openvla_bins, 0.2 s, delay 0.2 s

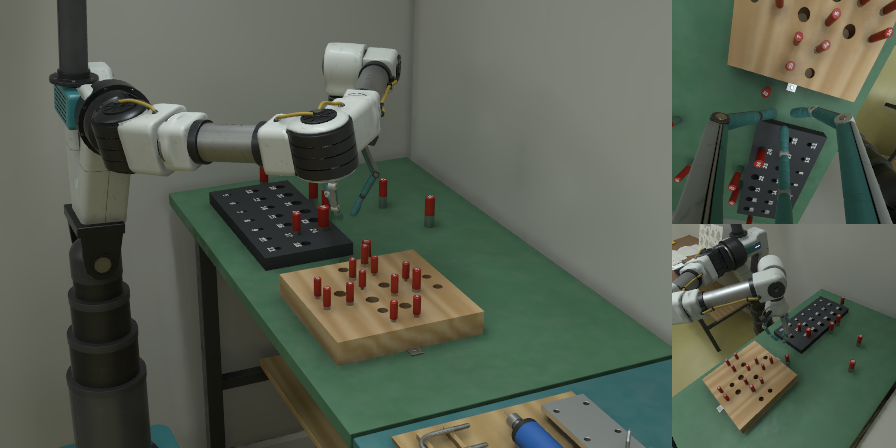R 14 -25 2123, -1 92 38, -99 6 -15, 24, tips 0 -19 200, 16 9 199, -16 10 199. Base. Camera 1819, 0 -92 -40

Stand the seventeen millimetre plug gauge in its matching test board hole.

107 122 155 128 139 132 36 128 128 128 128 128 128 128 128 128 128 128 128
